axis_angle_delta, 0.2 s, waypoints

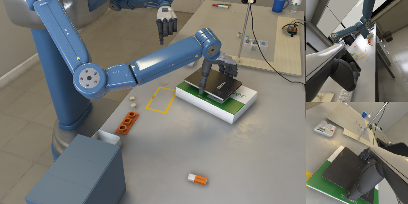R 754 -71 833, 0 -1 -100, 37 93 -1, 136, tips 21 -16 174, 30 157 171, 6 153 176, -18 155 171, -40 149 145. L 420 191 854, 16 -38 -91, -34 84 -41, 0, tips 30 -62 114, 25 -67 177, 9 -62 106, -14 -57 94, -31 -55 85. Camera 883 -1107 1529, -29 73 -62, 93 36 -1

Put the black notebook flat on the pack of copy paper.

right position: 1.1 -0.1 -0.4; rotation: 0.61 -0.22 0.76 1.6; gripper: 13.5; thumb: -0.1 2.2 0.4; index: 0.0 -0.5 0.2; middle: 0.0 -0.9 0.1; ring: 0.1 -0.7 0.2; little: 0.0 0.0 0.0
left position: 0.0 0.0 0.0; thumb: 0.1 0.0 0.0; index: 0.0 -0.1 0.0; middle: 0.0 0.0 0.0; ring: 0.0 0.0 0.0; little: 0.0 0.0 0.0
